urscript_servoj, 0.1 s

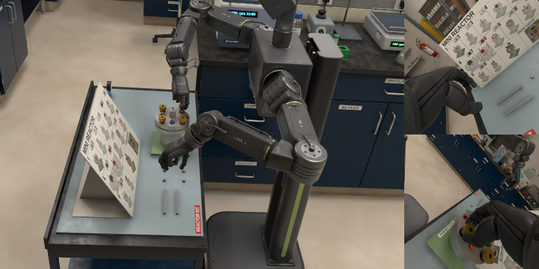R joints 99 44 -107 122 109 -44 -34, 375 -37 177, 0 0 -100, -18 98 0, 18, tips 12 23 104, 20 53 105, 4 55 105, -9 35 47, -18 35 43. L joints 125 101 -122 132 65 -65 37, 408 371 206, 0 0 -100, -100 0 0, 33, tips 12 -17 104, 20 -62 106, 5 -62 105, -8 -34 55, -18 -33 50. Torso joints 729. Base. Camera 452 1534 1146, -8 -82 -57, -100 4 8
servoj([1.7211, 0.7617, -1.8656, 2.1229, 1.9073, -0.7705, -0.5859]) # right
rq_move(198) # right
set_thumb([0.012, 0.023, 0.104]) # right
set_index([0.020, 0.053, 0.105]) # right
set_middle([0.004, 0.055, 0.105]) # right
set_ring([-0.009, 0.035, 0.047]) # right
set_little([-0.018, 0.035, 0.043]) # right
servoj([2.1764, 1.7656, -2.1324, 2.3110, 1.1409, -1.1339, 0.6385]) # left
rq_move(152) # left
set_thumb([0.012, -0.017, 0.104]) # left
set_index([0.020, -0.062, 0.106]) # left
set_middle([0.005, -0.062, 0.105]) # left
set_ring([-0.008, -0.034, 0.055]) # left
set_little([-0.018, -0.033, 0.050]) # left
set_torso([0.729])
set_base([0.000, 0.000, 0.0000])

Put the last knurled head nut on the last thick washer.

servoj([1.7106, 0.7602, -1.8740, 2.1226, 1.8886, -0.7603, -0.5845]) # right
rq_move(244) # right
set_thumb([0.013, 0.041, 0.098]) # right
set_index([0.018, 0.044, 0.102]) # right
set_middle([0.004, 0.045, 0.101]) # right
set_ring([-0.009, 0.036, 0.047]) # right
set_little([-0.018, 0.035, 0.042]) # right
rq_move(153) # left
set_thumb([0.012, -0.016, 0.104]) # left
set_base([0.000, 0.000, -0.0001])
